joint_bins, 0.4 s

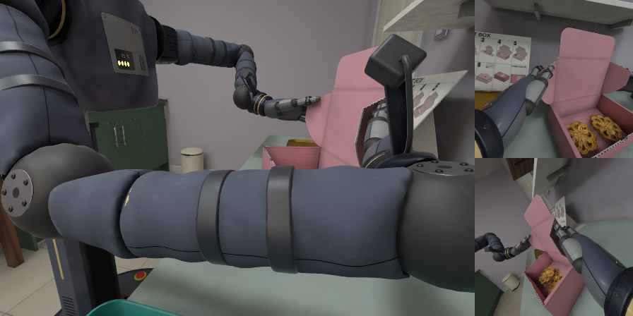R joints 38 19 -7 61 107 -92 -9, 557 -135 931, -55 81 -21, 78 59 21, 28, tips 55 104 74, 27 141 99, 4 153 102, -18 145 98, -40 124 85. L joints 91 55 -125 129 158 51 -21, 516 101 918, 40 -67 -62, -91 -23 -34, 31, tips 56 -104 74, 27 -146 91, 5 -153 102, -18 -144 98, -39 -121 88. Torso joints 646. Base. Camera 496 -507 1011, -22 94 -27, 97 24 1

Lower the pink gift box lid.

118 129 131 145 125 140 132 74 129 128 128 127 128 129 128 128 128 128 128 128 128 128 128 129 125 130 119 130 121 130 74 128 129 128 128 128 129 128 128 128 128 128 128 128 128 128 128 128 128 128
